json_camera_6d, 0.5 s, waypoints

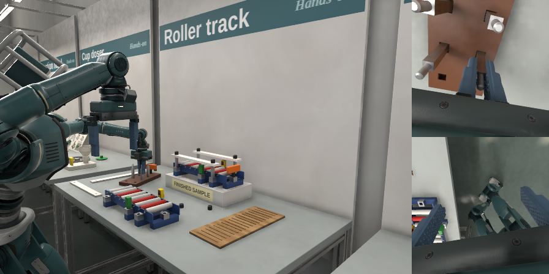R -232 28 764, -1 99 13, -56 10 -82, 110. L -353 192 1641, -1 99 14, 92 6 -39, 11. Base. Camera 468, 1 -99 -13
{"right": {"position": [-0.232, 0.028, 0.764], "rotation": [0.828, 0.076, -0.555, -0.560, 0.104, -0.822], "gripper": 0.110}, "left": {"position": [-0.353, 0.192, 1.641], "rotation": [0.395, -0.123, 0.911, 0.919, 0.062, -0.390], "gripper": 0.011}, "base": [0.000, 0.000, 0.000]}

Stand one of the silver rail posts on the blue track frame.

{"right": {"position": [-0.232, 0.028, 0.764], "rotation": [0.828, 0.076, -0.555, -0.560, 0.104, -0.822], "gripper": 0.110}, "left": {"position": [-0.350, 0.130, 1.620], "rotation": [0.403, -0.120, 0.907, 0.915, 0.059, -0.398], "gripper": 0.000}, "base": [0.000, 0.000, 0.000]}
